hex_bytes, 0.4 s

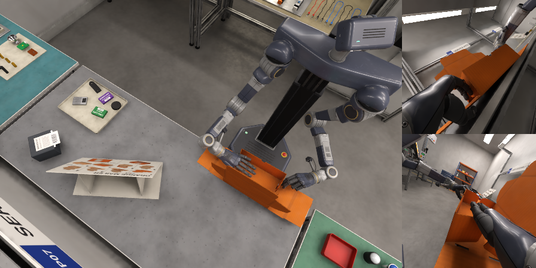R 269 1164 384, 50 86 -10, 68 -45 -58, 28, tips 51 105 73, 26 144 96, 4 154 102, -17 145 97, -40 122 86. L 491 1148 265, -74 56 -36, 60 80 2, 23, tips 16 -30 123, 23 -70 125, 6 -65 124, -9 -41 59, -21 -40 53. Base. Camera 1183, 5 90 43, 100 -5 0

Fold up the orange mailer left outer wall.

800800800800800800B2E8167F580E8008008008008008008008008007F58197E7800800800800800800BCC8018127FF80D7F18018008008008007F78277FE810823800800800
